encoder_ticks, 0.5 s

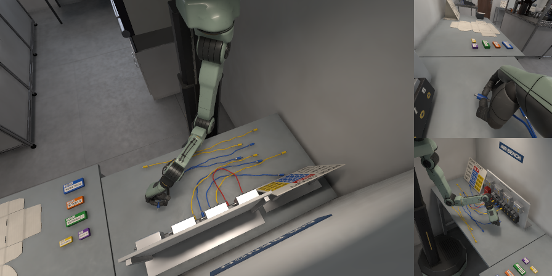R joints 43 12 99 -22 -83 81, 466 -444 932, 42 -6 -90, -46 -87 -15, 0, tips 22 44 128, 24 68 131, 8 54 76, -13 52 68. Torso joints 739. Base. Camera 731 -271 1968, -46 16 -87, 36 93 -1
2542,2186,3171,1793,1102,2972,0,22,44,128,24,68,131,8,54,76,-13,52,68,739,0,0,2048

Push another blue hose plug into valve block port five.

2497,2139,3244,1915,1130,2818,0,26,66,116,29,47,116,8,54,76,-13,52,68,739,0,0,2048
